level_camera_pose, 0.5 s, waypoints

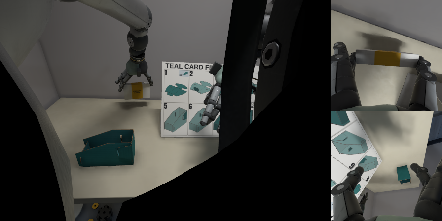R 144 230 402, -33 94 7, -20 1 -98, 102, tips 0 -60 145, 23 103 129, 0 59 146, -23 102 129. L -127 278 695, -13 90 41, 95 0 30, 123, tips 0 73 146, 23 -87 141, 0 -68 147, -23 -79 145. Base. Camera 409, 3 52 86, 100 -6 0
R536557351467594507480501402102t500500500i500500500m500500500r500500500 L468570424487590541595500530123t500500500i500500500m500500500r500500500 B500500500

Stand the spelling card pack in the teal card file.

R536557351466594508480501402102i500499501m500500501r500499501 L465561411488591541596500530107t500484504i500498499m500528504
